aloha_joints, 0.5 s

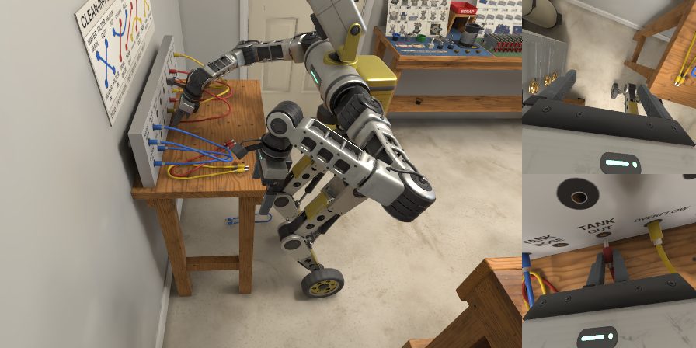R joints 67 37 -74 94 45 -77 60, 578 -177 850, 53 -4 -85, -8 -100 0, 16. L joints 118 91 -94 124 -83 100 -146, 337 380 1012, 20 0 -98, 0 -100 0, 110. Torso joints 355. Base. Camera 442 920 1590, -14 -71 -69, -99 15 4
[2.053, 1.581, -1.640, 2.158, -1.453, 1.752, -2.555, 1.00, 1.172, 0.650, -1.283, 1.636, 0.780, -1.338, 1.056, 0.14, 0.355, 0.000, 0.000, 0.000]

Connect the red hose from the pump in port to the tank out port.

[2.052, 1.580, -1.641, 2.157, -1.454, 1.752, -2.555, 1.00, 1.178, 0.626, -1.280, 1.579, 0.786, -1.320, 1.026, 0.00, 0.355, 0.000, 0.000, 0.000]
